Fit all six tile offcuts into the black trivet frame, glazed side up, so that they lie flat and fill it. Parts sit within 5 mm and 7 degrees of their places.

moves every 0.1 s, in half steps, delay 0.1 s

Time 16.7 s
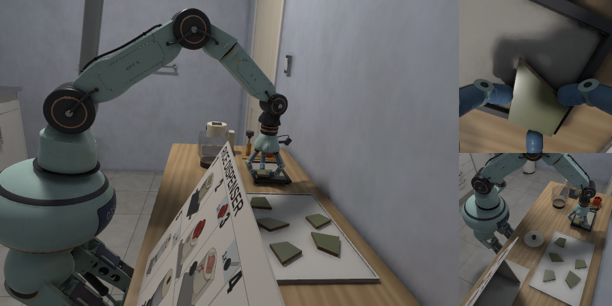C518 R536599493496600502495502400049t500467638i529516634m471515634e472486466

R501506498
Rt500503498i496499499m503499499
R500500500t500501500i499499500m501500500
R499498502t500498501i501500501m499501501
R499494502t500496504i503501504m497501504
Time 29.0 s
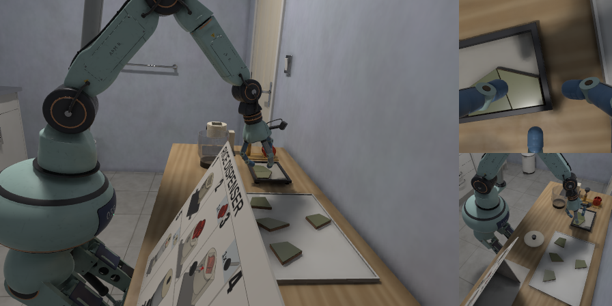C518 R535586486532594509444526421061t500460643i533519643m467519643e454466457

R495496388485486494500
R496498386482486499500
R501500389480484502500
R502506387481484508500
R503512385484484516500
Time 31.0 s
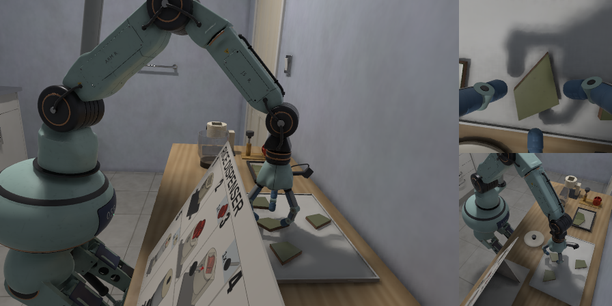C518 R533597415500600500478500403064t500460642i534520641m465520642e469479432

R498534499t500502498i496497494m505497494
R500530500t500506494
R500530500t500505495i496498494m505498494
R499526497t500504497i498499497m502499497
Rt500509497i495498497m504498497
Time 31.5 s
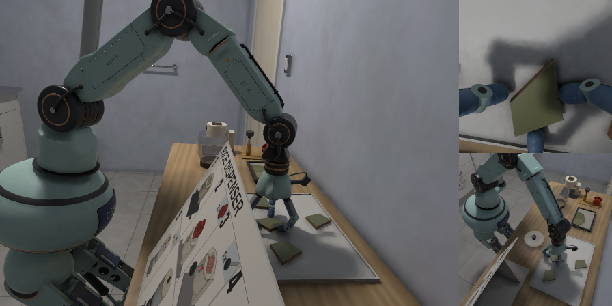C518 R533603415501600501480501402054t500463635i530517635m471517635e471482431

Rt500508499i495497499m505497499
Rt500505501i499500500m501500500
Rt500498505i497498499m503498499
Rt500500504i494497498m506497498
R498504496
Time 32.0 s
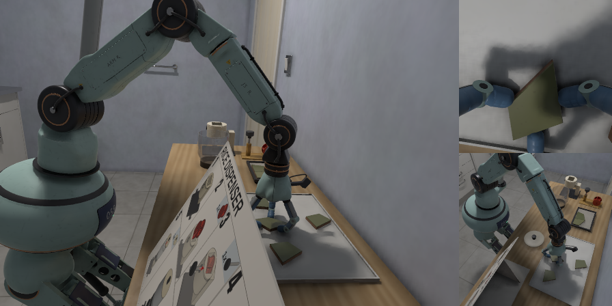C518 R533604415501600500480500402048t500468633i528516633m472516632e471482431

R498492496i495497498
R498486499
R499482502
R500478500t500504499i497498499m503498499
R500480500
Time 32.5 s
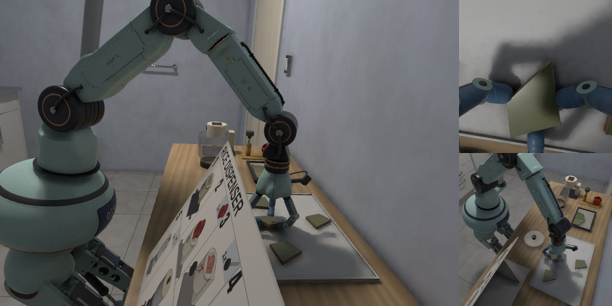C518 R533602415500600500480500402047t500466637i526515632m474515632e470481431

R500488500t500504498
Rm503497499
hold
hold
R501484505500494496500
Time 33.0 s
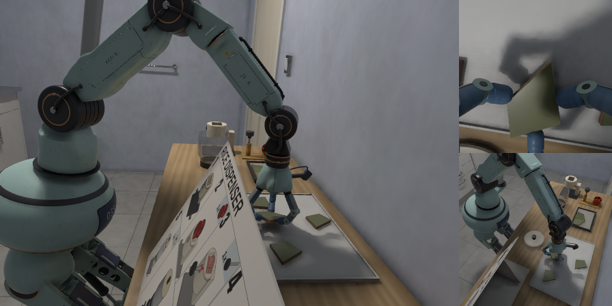C518 R533598415500600500480500402047t500467637i526515632m474515633e469479432

R502468515497488489500
R500464531494478483500
R503466546493466477500
R505472566490452471500i498498500m502497499
R509474582487440467500
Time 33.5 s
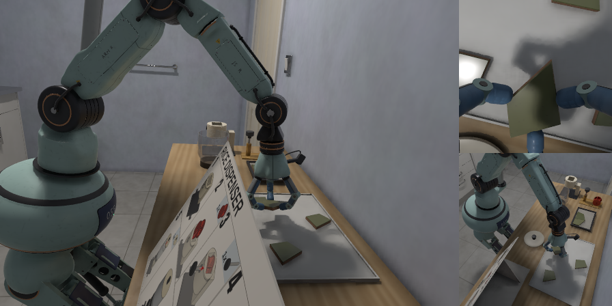C518 R534591421513599497497497400047t500467637i526515632m474515633e462472436

R509478587487434471500
R510484588486432477500
R515488593483430481500
R516490594482432487500
R515492595480432490500
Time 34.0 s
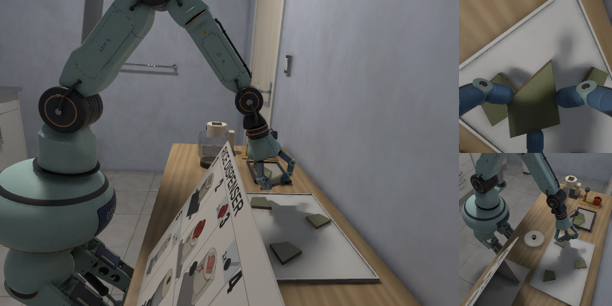C518 R539586445538592500554477419047t500466637i527515633m473515633e454465445

R516496598478430494500
R516500598479430497500
R518504599478430498500
R517506596476432502500
R515508595474432508500
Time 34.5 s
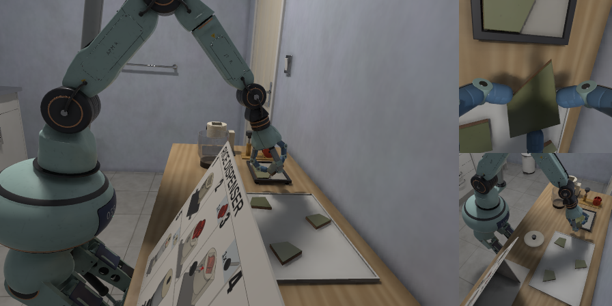C518 R543585469541591507587463468047t500466637i527515633m473515633e457468454

R515512593472434516500
R515514588471438522500
R518518583470442531500
R517522573470448535500
R515526560474456536500
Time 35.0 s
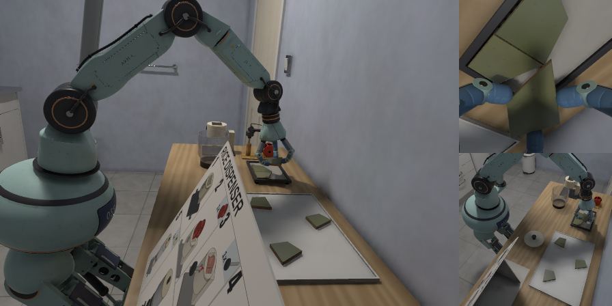C518 R548589497519598501590482540047t500466637i527515633m473515633e468482467

R512526547479468532500
R507526532483478525500
R505524519488486516500
R504520509494492510500
R502514504
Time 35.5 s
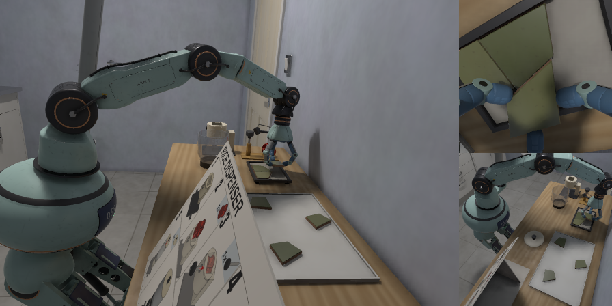C518 R550596508494599484575515565047t500466637i527515633m473515633e480509480

R502508501499500502500
hold
hold
R503506499502500501500
R503512499503500502500
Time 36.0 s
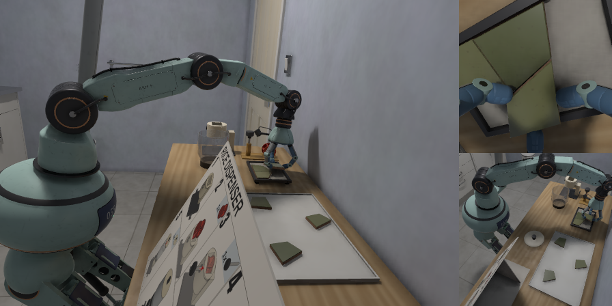C518 R551598508492598483574518565047t500466637i527515633m473515633e481514481

R503514499
R501512498
R501506498
Ri498498499m502498499
R500502500499500502500t500501500i499499500m501499500
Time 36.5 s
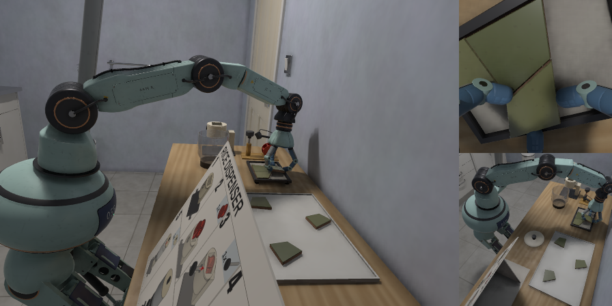C518 R551601508491598484574517566047t500467637i527515633m473515633e482516481

R500500500t500498502i501501500m499501500
R500496500t500496504i503502501m497502502
R500492500t500494506i505503504m495503505
R500488500t500496503i506503506m494503506
R498486499t500499500i504502505m497502505
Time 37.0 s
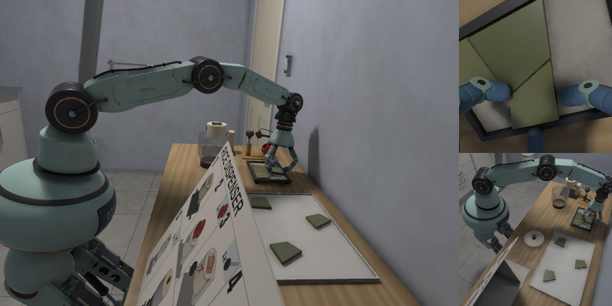C518 R551600508490598484573518565054t500462641i529517635m470517635e482516481

Rt500502497m499501502
R500498500t500501498
Rt500501498
Rt500500499
R500498500501500498500
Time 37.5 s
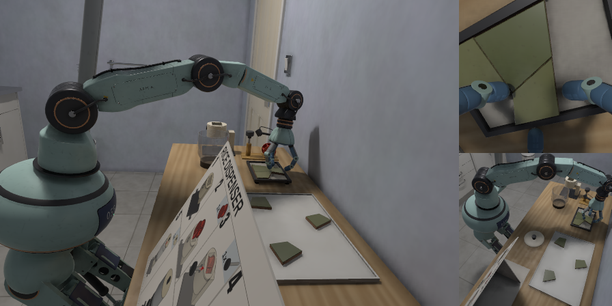C518 R551598508490598484573518565060t500462640i533519640m467519639e481515481

R500486496503500495500
R500474488506500490500t500498503i501501502m499501502
R503468476514500480500
R505464461521500468500t500499502
R508464440526502457500
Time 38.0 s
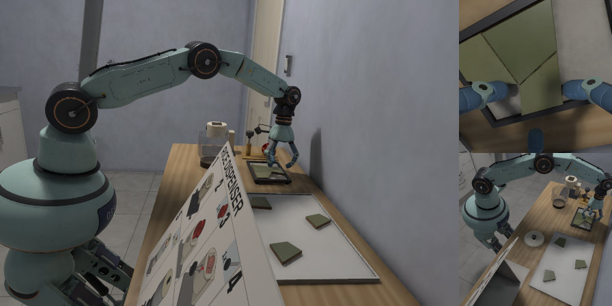C518 R552594506499599489575508566063t500461641i534520641m466520641e478503477

R511466418527502451500
R515474402522504455500
R519482395514506464500
R523488388508506475500
R522490390501506487500
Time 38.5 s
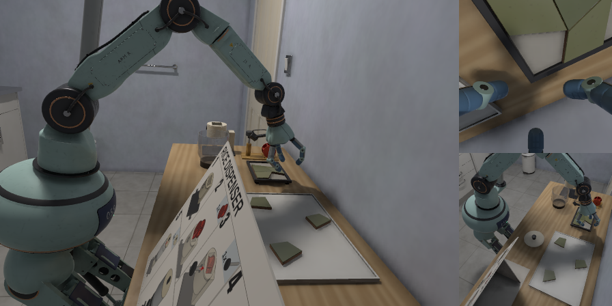C518 R555586486535593507572468562063t500461642i534520642m466520641e465476459

R521496391494508494500
R522502392493508500500
R526506394493508508500
R529508394492508516500
R529516396491508530500
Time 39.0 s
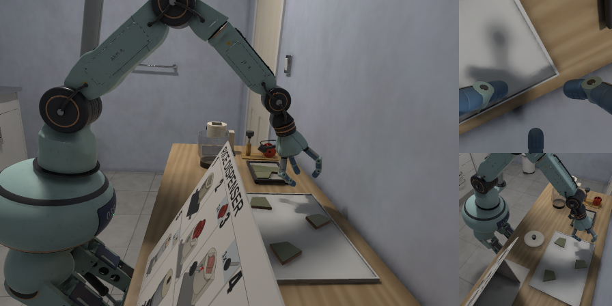C518 R561584455543590504572463558063t500461642i534520642m466520641e466475447

R530522399493508540500
R524528417499506541500
R518534431501504538500
R510532457501502529500
R504528477501502517500
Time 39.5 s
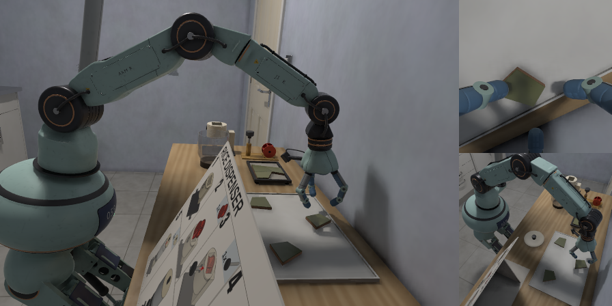C518 R567591427509600499584493554063t500461642i534520642m466520641e481496437

R502520489500502507500
R500514496500500504500
hold
hold
hold
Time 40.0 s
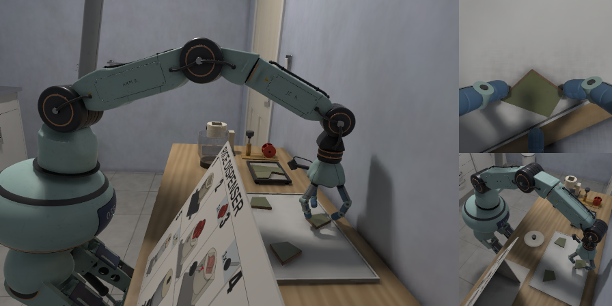C518 R567596424500600500584500554063t500461642i534520642m466520641e485506434

R500500500
R500502500
R500512500
R498524499
R498532499
R499534497t500502498i496498494m504497494
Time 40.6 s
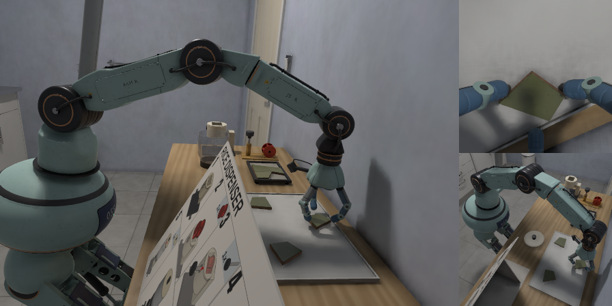C518 R567599424500600500584500554063t500461642i534520642m466520641e486506434

R501530498t500506493
R500528500i496498494m504497494
R502524501501500498500t500503497i498499497
Rt500507498i495497498m504498498
Ri495497499m505498499
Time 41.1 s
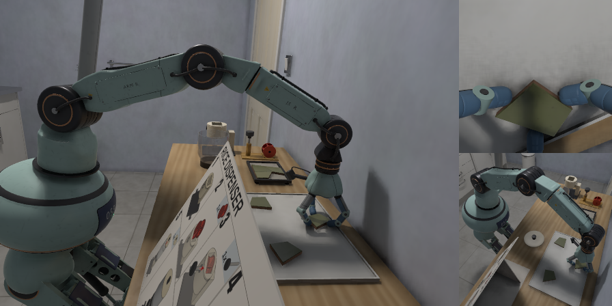C518 R567604423500600499585500553051t500467634i530517634m471516634e487509434

R502518501t500501500i499500500m501500500
Rt500497503i498499499m502499499
R500514500t500499504i494498498m505498498
R500502500
R500490500
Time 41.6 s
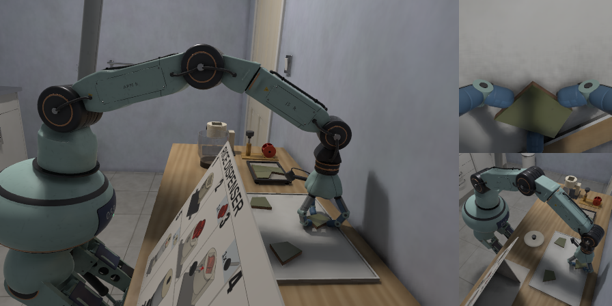C518 R567604423501600500585500553048t500469633i528516632m472515632e487509434

R500484500i495498499
R500478500t500501500m505498499
R500478500t500502499i496499499
R499482502
R500488500
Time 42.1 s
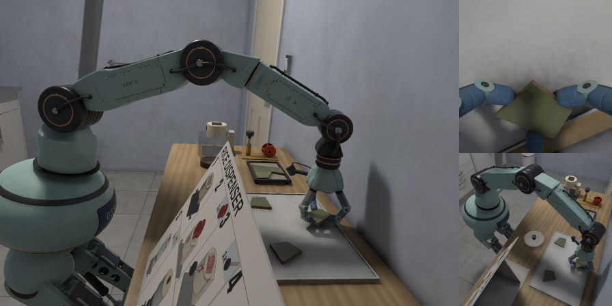C518 R567600423500600500585500553047t500468636i527515633m472515633e486506434

hold
hold
hold
R496486507499496495500i496499499
R494472515497488489500
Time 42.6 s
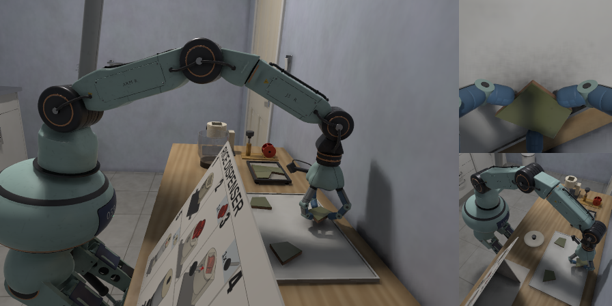C518 R567598423501600500584499554047t500468636i527515633m472515633e485506434

R489466531498478480500m504499499
R482468545495466474500
R474468564492452467500
R471472576490444466500i496499499
R469476584486438468500
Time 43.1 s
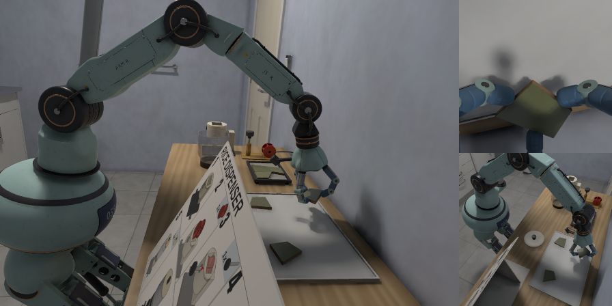C518 R563589436525597498561485578047t500468636i528515633m472515633e475485440

R468482588483434474500
R468486593482432480500
R466490596480430486500
R465492598479430492500
R466494601478430494500
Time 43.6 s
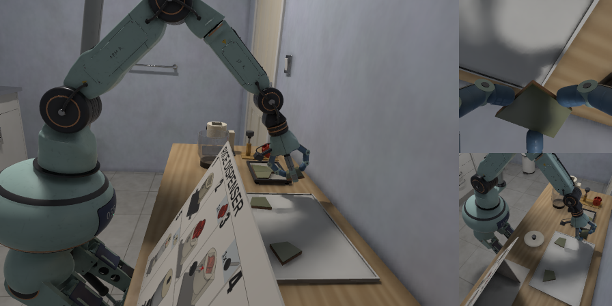C518 R556585459543590504506493600047t500469636i528515633m472515633e463472449

R467498599477432496500
R466502601477430500500
R468504597476432505500
R468508600473432510500
R470512596475432515500
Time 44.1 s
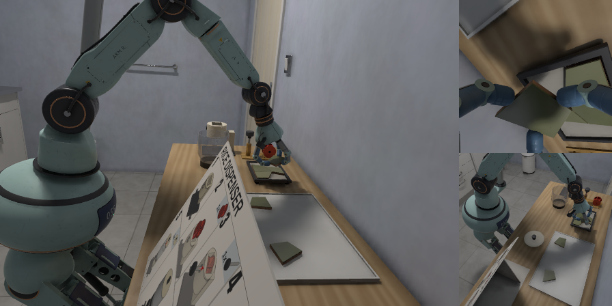C518 R546585489537592511438516577047t500469636i528515633m472515633e460471459

R472514593474434520500
R474516587475436522500
R475520585473438526500
R480524572477448526500
R485528556481460524500
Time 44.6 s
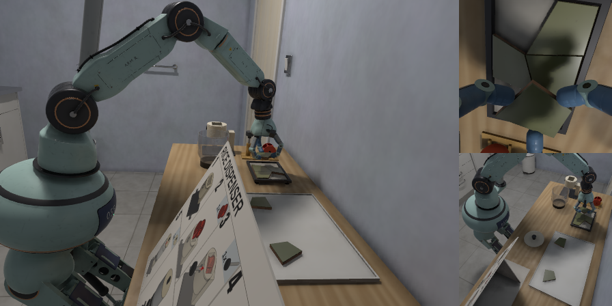C518 R538590514512599502403511523047t500469636i528515633m472515633e466481473

R489528538487472518500
R493528524494482510500
R496522514498490503500
R500514507500496500500
hold
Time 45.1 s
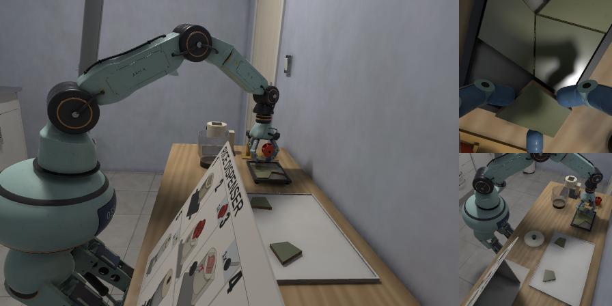C518 R536597521500600495400500502047t500469636i528515633m472515633e471494482

R500502500
hold
hold
R498506499503502499500
R498510499504502498500
R498510499
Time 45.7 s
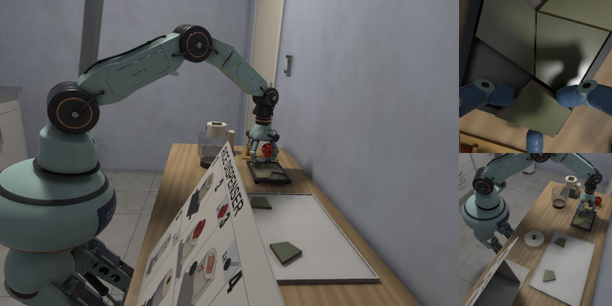C518 R536598521501600497400501503047t500469636i528515633m472515633e471495482

R500510500
R500508500
R500506500t500502498i497499499m503499499
R500502500t500501500i499500500m501500500
Rt500498502i501501502m499501502
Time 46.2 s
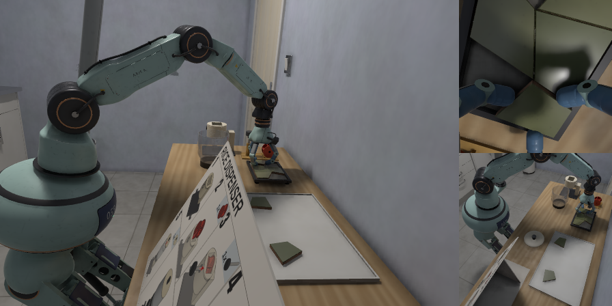C518 R536600521501600497400502503047t500469635i527515633m472515633e471495482

R500496500t500496505i503502504m497501504
R498492499t500495505i504502506m497502505
R497488501
R499488502
Rt500499500i501501501m499501501
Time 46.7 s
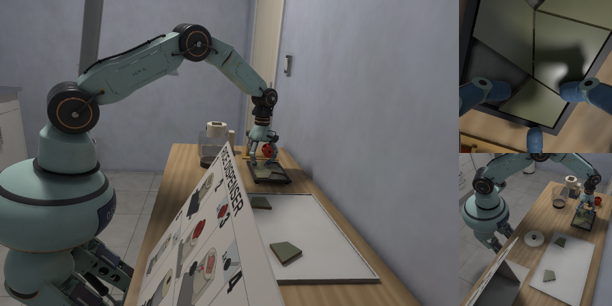C518 R535598522501600497400502503056t500464641i532517639m468518639e471494482

Rt500499499
Ri501501500
Rt500499499
R501496498i501501500
R500486493501502498500m500501500
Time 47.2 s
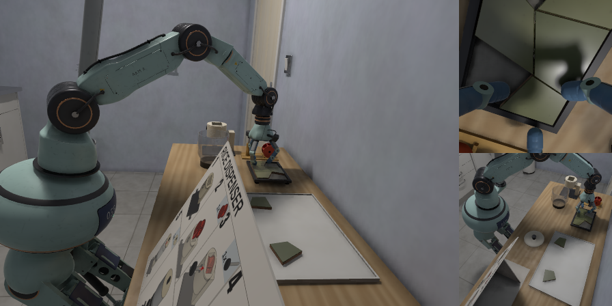C518 R535598522501600497400502503058t500463640i533518639m468518639e471494482

R500474484502504497500t500496504i504503505m496503505
R499468462508508491500
R500468437514514480500
R499470411517520475500i500500501
R500472395517522475500
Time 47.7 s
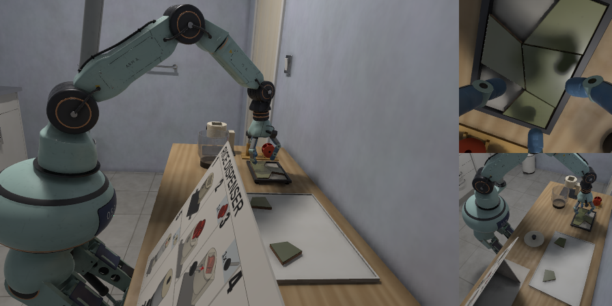C518 R536591511512599504401512512068t500458644i537521644m463521644e466483474

R500478386515526474500
R499484388512526477500
R501486389509526482500
R505488386506526485500
R505490382504526489500
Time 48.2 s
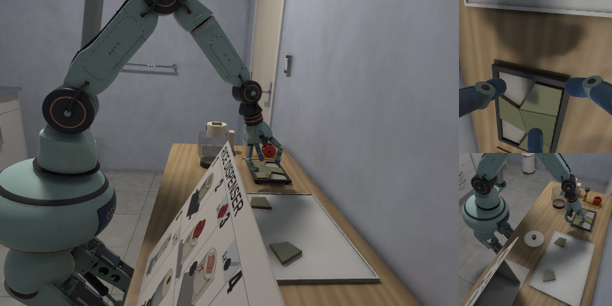C518 R536585480535593510412529537068t500458644i536521644m463521644e455467457

R505492382502526492500
R505494382502528497500
R504496381500528500500
R504498384499526502500
R506500385501526503500
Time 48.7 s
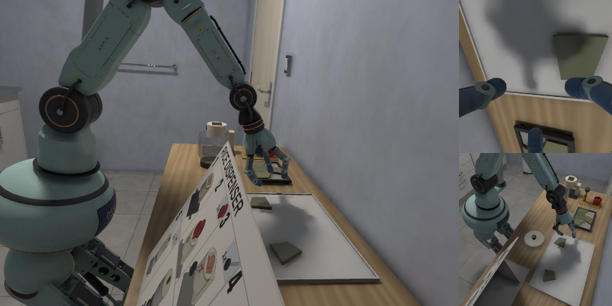C518 R537583448541591502426532559068t500458644i536521644m463521644e451463446

R506504385500528507500
R506508385501528510500
R507512387501526514500
R508514389502526520500
R509518387505526526500
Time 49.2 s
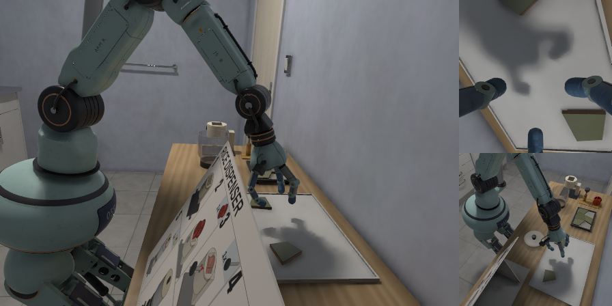C518 R537585417532595495440524576068t500458644i536521644m463521644e455466436

R509522391507526532500
R507524411508522530500
R506528431507518527500
R504528454505512519500
R501526470502506513500
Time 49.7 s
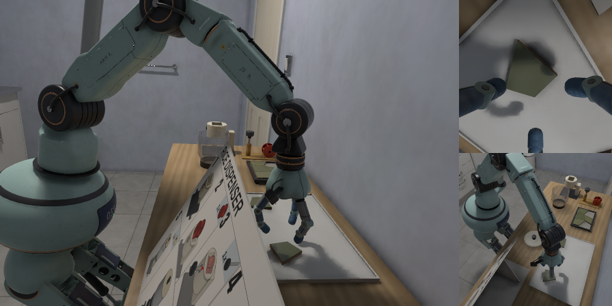C518 R538592392505600499454503589068t500458644i536521644m463521644e468480423

R500518484500502507500
R501514494
R503508499500500500500
hold
hold
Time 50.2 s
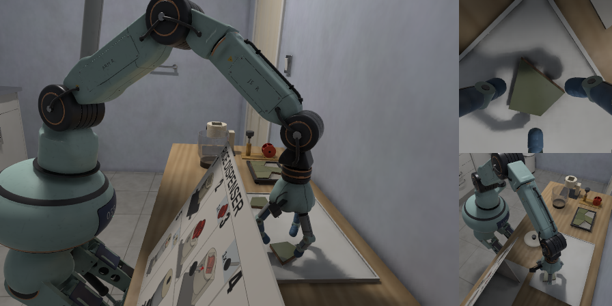C518 R538596389500600500455500589068t500458644i536521644m463521644e471487419

hold
R500510500
R502522501500502500500
R502530501
R500532500t500503496i496497494m504497494
R500530500t500505494
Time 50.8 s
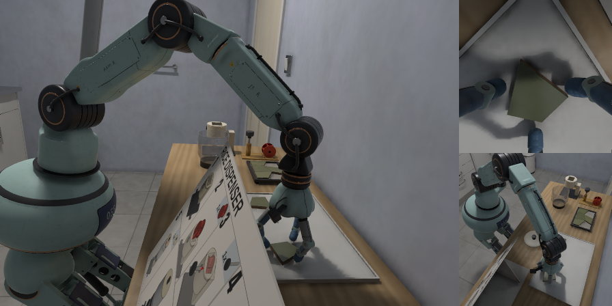C518 R538600389500600500456500590068t500458644i536521644m463521644e473489419

R498530499t500505494i496498494m505497494
R497526501t500506495i497498495m504498495
Ri495497495m505497495
Ri498499500m501500500
R498518503t500503499i499500501
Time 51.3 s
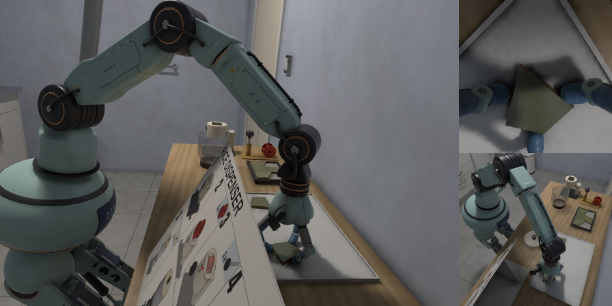C518 R539603389501600499456501590055t500465635i531517635m469517635e474490418

R498516503t500503498
R498514503t500503500i497500500m502500500
R499504502t500501503i494498499m505498499
R499492502t500503502i492497498m508497498
R499482502
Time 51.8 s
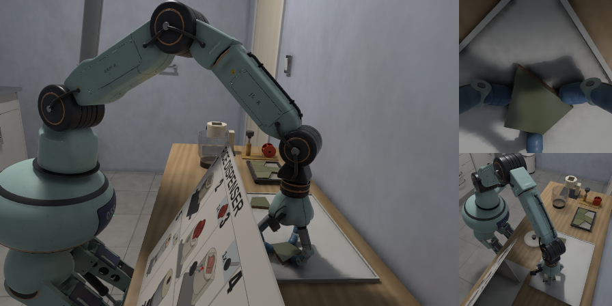C518 R539603389500600500456500590053t500466635i531516634m470516634e474491418

R500478500
R500478500
R502482501t500504498
R502488501
hold
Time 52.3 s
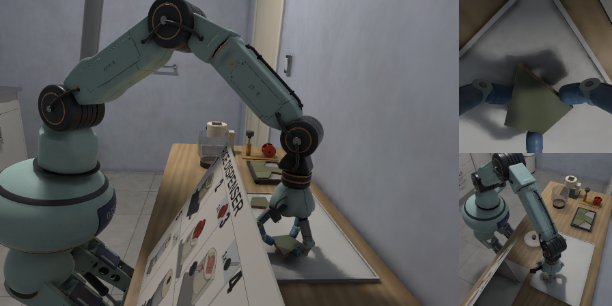C518 R539598389500600500456500590052t500466637i530516634m470516634e472488419

hold
hold
R499486506500500496500
R500472516497502489500
R501464540494506478500
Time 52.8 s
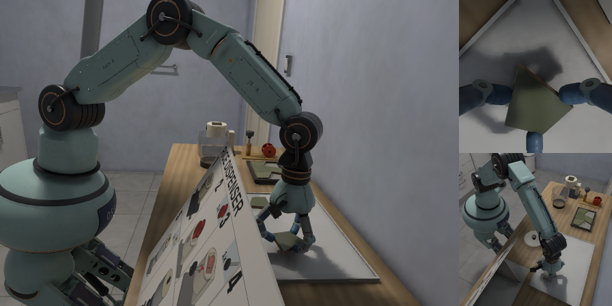C518 R539596390503600500456501590052t500467636i530516634m470516634e472487419

R502462567493510468500
R501464592495516462500
R502468610500518461500
R504474626506518466500
R507482628513518475500
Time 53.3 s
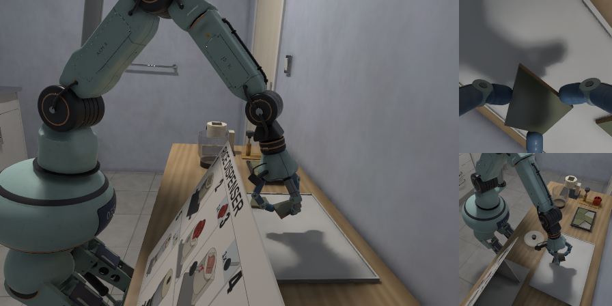C518 R541587413533594493471517594052t500467636i530516634m470516634e460470432

R510490627516518484500
R511494626520516493500
R514500625522516499500
R515504628520516502500
R515506630517516510500
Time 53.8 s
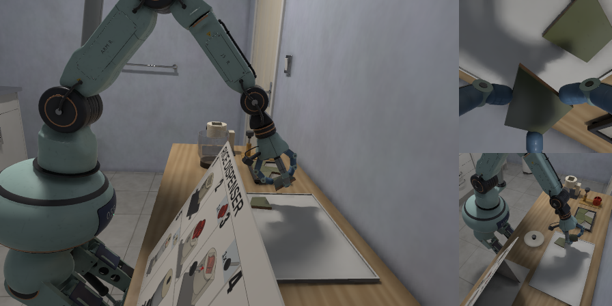C518 R545584445542591500488505599052t500467636i530516634m470516634e456466445

R515506630517518519500m507498498
R517512627514518532500
R519522621509516540500
R518530606502514543500
R514534583499512541500
